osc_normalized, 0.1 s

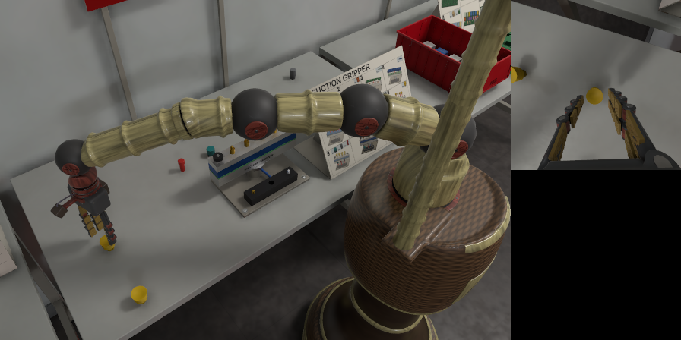R 577 665 72, 0 4 -100, 98 18 1, 53. Base. Camera -195 831 1018, 50 -48 -72, -70 -72 -1

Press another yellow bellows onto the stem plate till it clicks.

[-0.001, -0.005, -0.053, 0.000, 0.000, 0.000, 0.25, 0.000, 0.000, 0.000]
